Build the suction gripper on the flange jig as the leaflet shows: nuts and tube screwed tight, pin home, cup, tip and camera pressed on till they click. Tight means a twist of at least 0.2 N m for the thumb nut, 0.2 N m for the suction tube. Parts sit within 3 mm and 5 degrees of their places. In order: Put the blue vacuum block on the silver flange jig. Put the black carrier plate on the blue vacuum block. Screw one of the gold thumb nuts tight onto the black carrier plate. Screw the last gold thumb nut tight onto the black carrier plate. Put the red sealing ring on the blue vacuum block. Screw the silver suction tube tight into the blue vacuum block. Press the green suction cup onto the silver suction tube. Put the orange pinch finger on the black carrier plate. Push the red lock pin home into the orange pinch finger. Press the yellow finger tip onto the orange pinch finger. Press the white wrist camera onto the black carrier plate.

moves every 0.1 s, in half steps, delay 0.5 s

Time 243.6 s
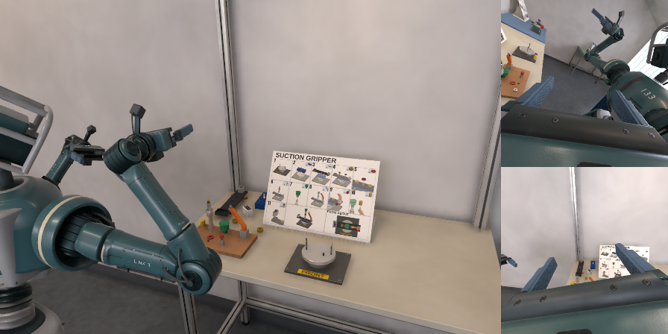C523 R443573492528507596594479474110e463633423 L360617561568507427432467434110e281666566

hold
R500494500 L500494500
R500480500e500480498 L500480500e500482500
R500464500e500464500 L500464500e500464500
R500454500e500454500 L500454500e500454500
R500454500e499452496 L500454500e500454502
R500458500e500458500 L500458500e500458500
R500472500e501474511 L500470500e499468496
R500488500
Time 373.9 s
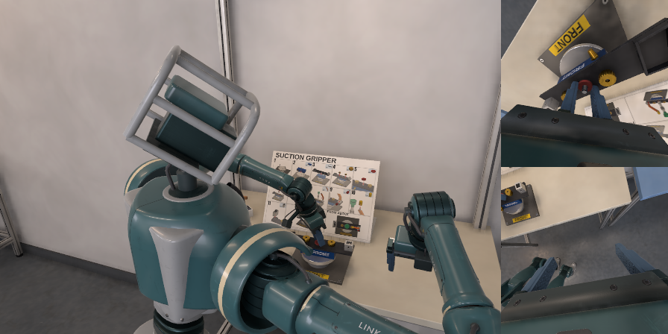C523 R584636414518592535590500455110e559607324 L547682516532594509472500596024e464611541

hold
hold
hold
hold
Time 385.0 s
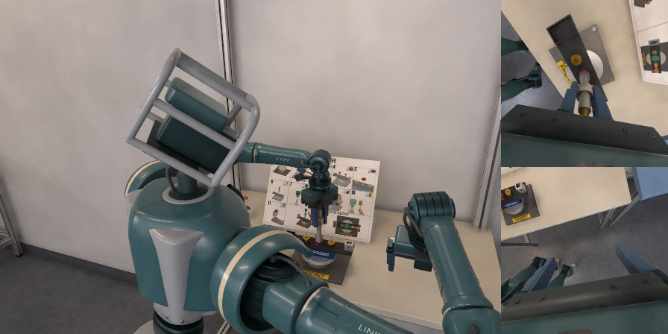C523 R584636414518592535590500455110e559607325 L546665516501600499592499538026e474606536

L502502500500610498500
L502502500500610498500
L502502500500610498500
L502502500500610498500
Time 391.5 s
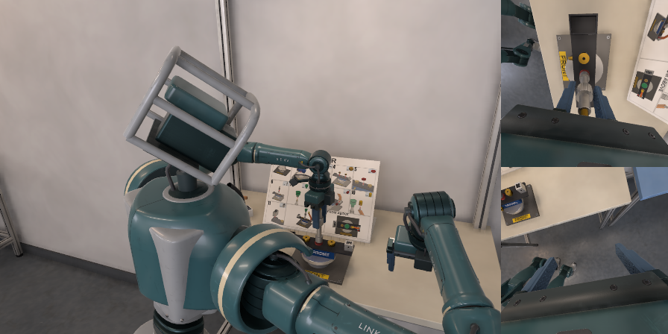C523 R584636414518592535590500455110e559607325 L546665516501600500559500581033e474606536

L500500500500508500500
L500500500500546500500
L500500500500588500500
L500500500500608500500
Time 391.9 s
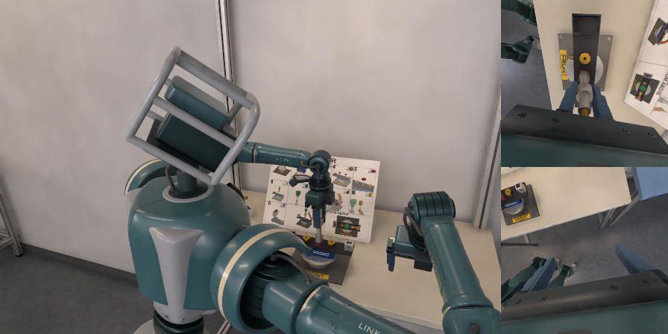C523 R584636414518592535590500455110e559607325 L546665516501600500557500582026e474606536

L500500500500612500500
L500500500500612500500
L500500500500612498500
L500500500500612498500
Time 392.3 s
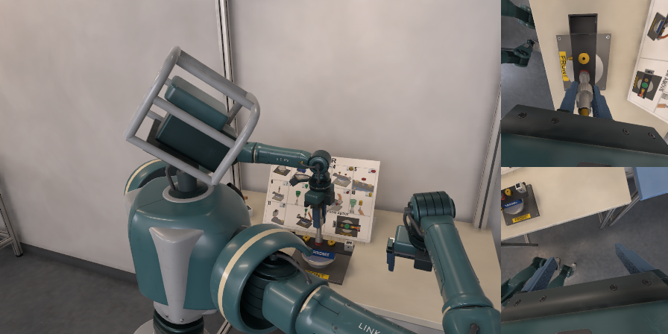C523 R584636414518592535590500455110e559607325 L546665516501600500568500574026e474606536

L502500500500612500500
L502500500500612498500
L502500500500612498500
L502500500500612498500e500496502
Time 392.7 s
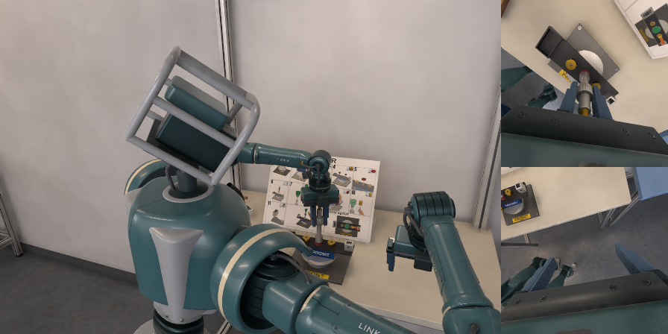C523 R584636414518592535590500455110e559607325 L546665516501600500600499502026e474606536

L502500500500612498500
L502500500500614498500
L502500500500614498500
L502500500499612498500
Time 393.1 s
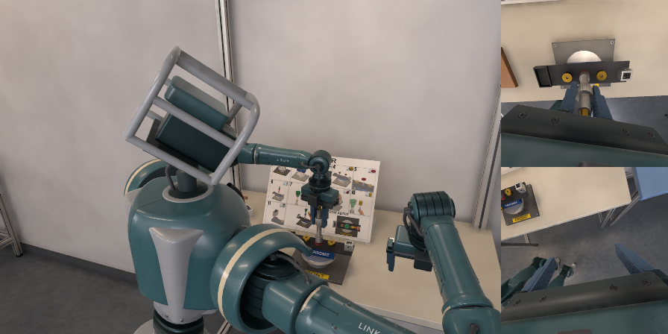C523 R584636414518592535590500455110e559607325 L546665516501600500570499428026e474607536

L502500500499612498500
L500500500500612498500
L500500500500612500500
L502500500500612500500
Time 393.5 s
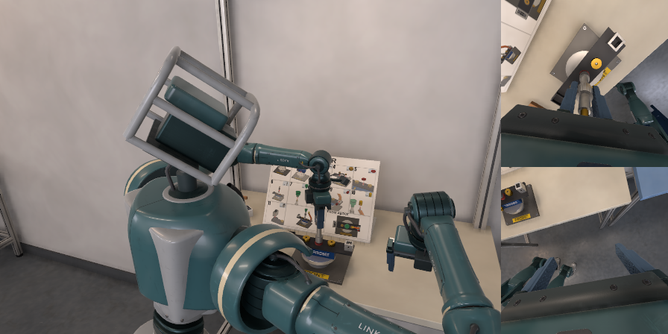C523 R584636414518592535590500455110e559607325 L546665516500600500495500400026e474607536

L500500500500612498500
L500500500500612498500
L500500500500612500500
L500500500500612500500
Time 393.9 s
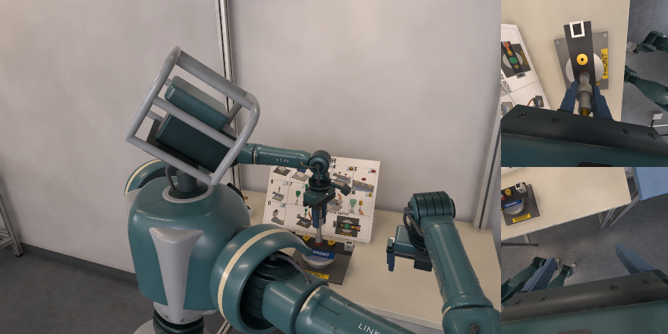C523 R584636414518592535590500455110e559607325 L546665516501600500423501436026e474607536

L500500500500612498500e500494502
L500500500500614498500
L500500500500614500500
L500500500500612500500
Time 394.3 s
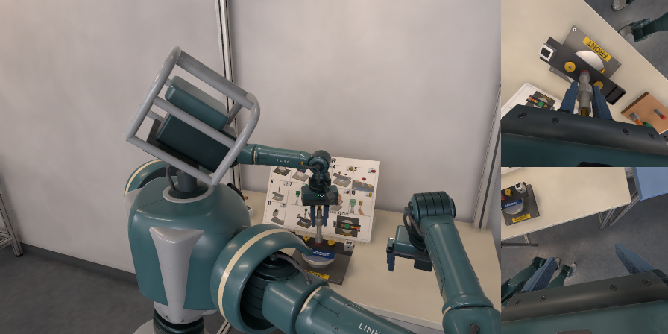C523 R584636414518592535590500455110e559607325 L546665516501600500401501512026e474608536

L500500500500604500500
L500500500500566500500
L500500500500526500500
hold
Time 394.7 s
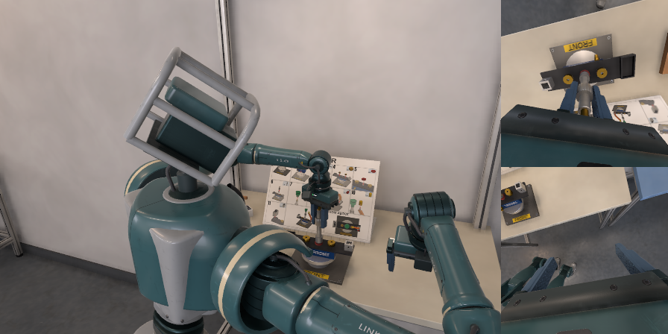C523 R584636414518592535590500455110e559607325 L546665516501600500433501575026e474607536

hold
L500500500500500500514
L500500500500500500507
hold
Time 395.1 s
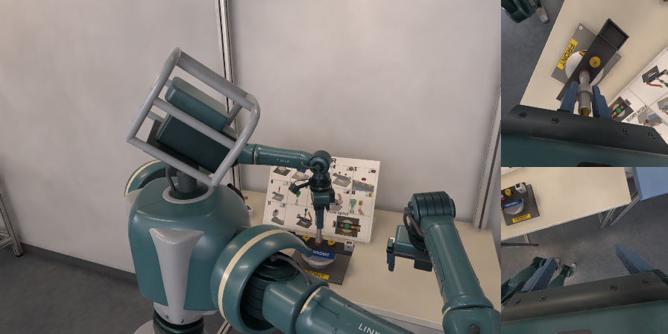C523 R584636414518592535590500455110e559607325 L546665516501600500507500600026e474607536

hold
L500500500500492500500
L500500500500454500500
L500500500500412500500
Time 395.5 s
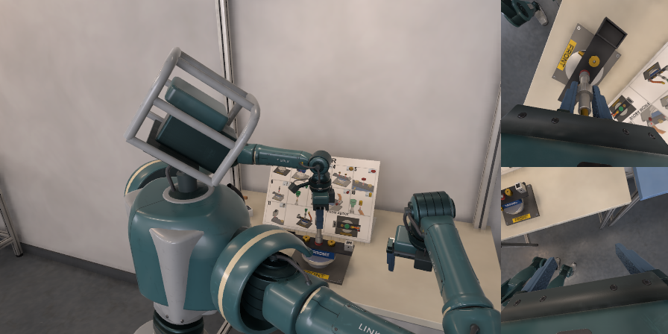C523 R584636414518592535590500455110e559607325 L546665516501600500509500600029e474607536

L500500500500392500500
L500500500500388500500
L500500500498388500500e501494502
L500500500498388500500
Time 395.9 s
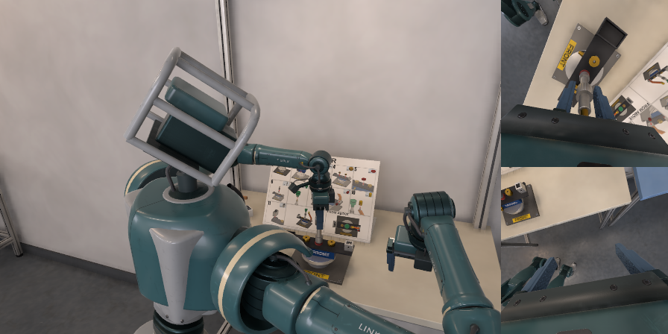C523 R584636414518592535590500455110e559607325 L546665516501600500507500600033e474607536

L500500500500388500500
L500500500500388500500
L500500500500388500500
L500500500500388500500
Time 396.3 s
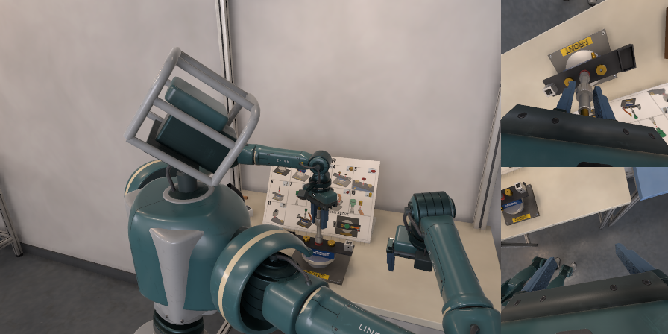C523 R584636414518592535590500455110e559607325 L546665516501600500440500580033e474608536

L500500500500388502500
L500500500500388502500
L500500500500388500500
L500500500500388500500
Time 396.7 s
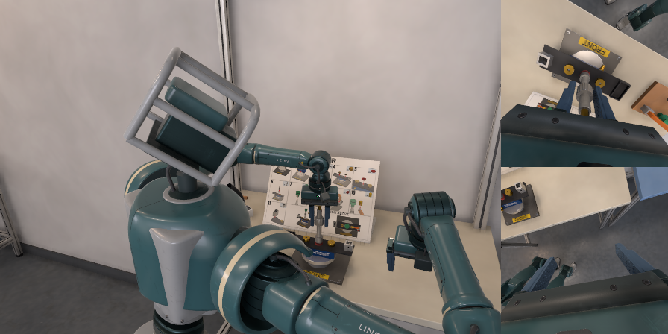C523 R584636414518592535590500455110e559607325 L546665516501600500401501510033e474607536

L500500500500388500500e500496502
L500500500500388500500
L500500500500388500500
L500500500500388500500
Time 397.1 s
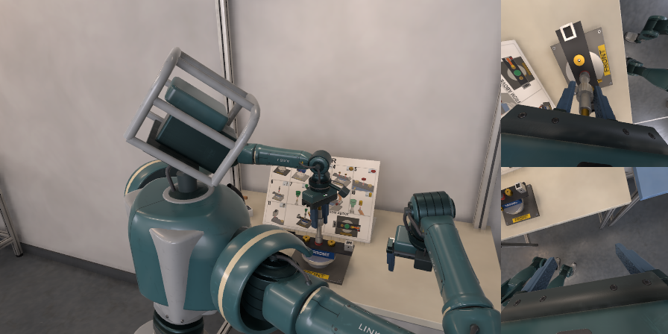C523 R584636414518592535590500455110e559607325 L546665516500600500425500434033e474607536

L500500500500388500500
L500500500500388500500e500496502
L500500500500388500500
L500500500500388500500
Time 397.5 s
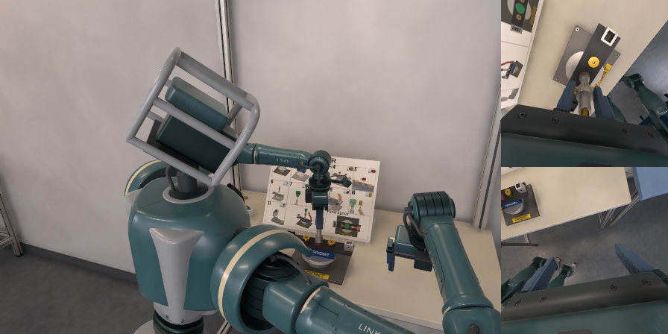C523 R584636414518592535590500455110e559607325 L546665516501600500497500400033e474607536

L500502500500388502500
L500500500498388501500
Re500502500 L500500500500388500500e500492500
L500500500500388500500
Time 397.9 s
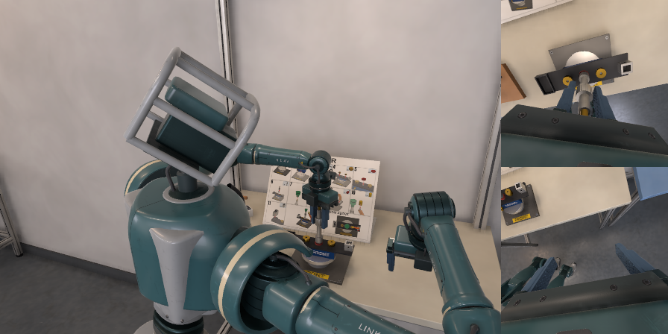C523 R584636414518592535590500455110e559607325 L546665516501600500571499430033e474607536

L500500500500388500500
L500500500500394500500
L500500500500434500500
L500500500500476500500
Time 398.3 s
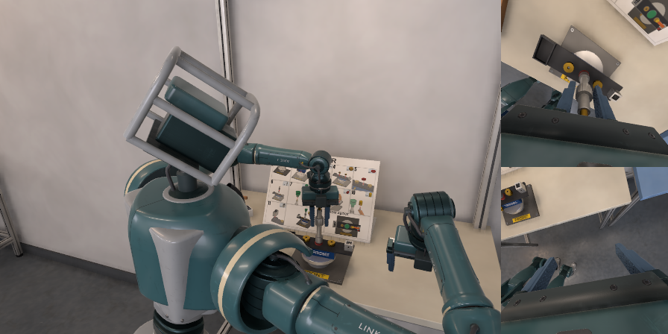C523 R584636414518592535590500455110e559607325 L546665516501600499600499504033e474607536

hold
L500500500500500500467
hold
hold
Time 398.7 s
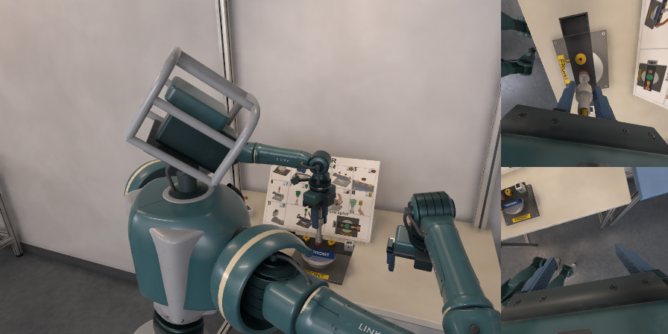C523 R584636414518592535590500455110e559607325 L546665516501600500566499575033e474606536

hold
L500500500500508500500
L500500500500546500500
L500500500500586500500
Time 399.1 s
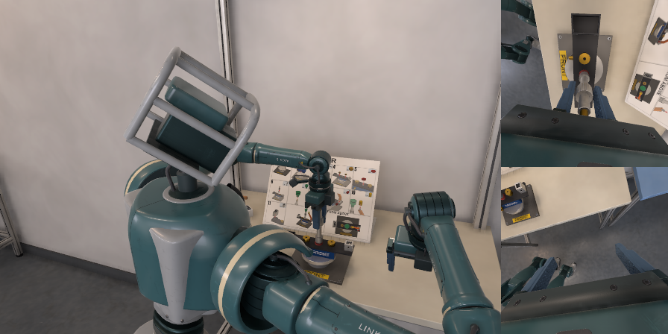C523 R584636414518592535590500455110e559607325 L546665516501600500557499582029e474606536

L500500500500608500500
L500500500500612500500
L500500500500612500500
L500500500500612500500
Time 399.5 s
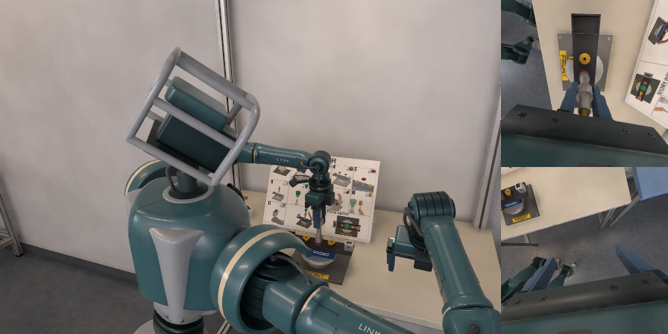C523 R584636414518592535590500455110e559607325 L546665516501600500559500581025e474606536

L500500500500612500500
L500500500500612498500
L500500500500612498500
L500500500500612500500e500496502
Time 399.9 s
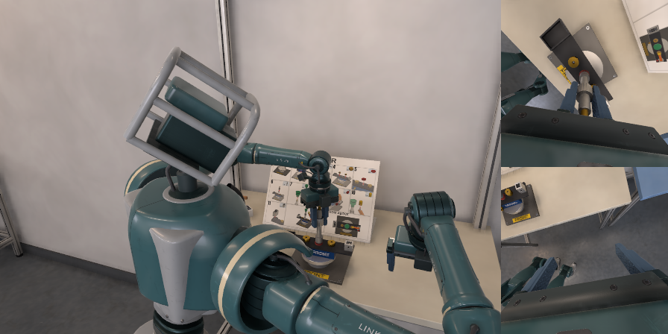C523 R584636414518592535590500455110e559607325 L546666516501600500597499523025e474607536

L500500500500612500500
L500500500500614498500
L500500500500614498500
L500500500500612500500
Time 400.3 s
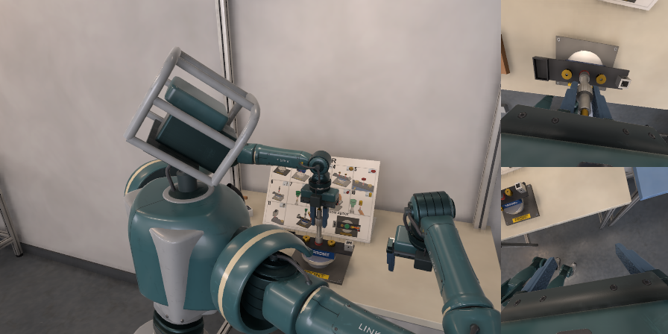C523 R584636414518592535590500455110e559607325 L546666516501600500583499444025e474607536

L500500500500612500500
L500500500500612500500
L500500500500612500500
L500500500500612498500
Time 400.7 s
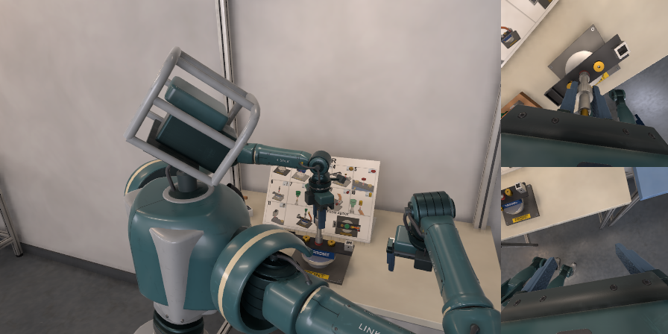C523 R584636414518592535590500455110e559607325 L546666516501600500515500401025e474607536

L500500500500612498500
L502500500500612500500
L502500500500612500500
L500500500500612498500e500494502
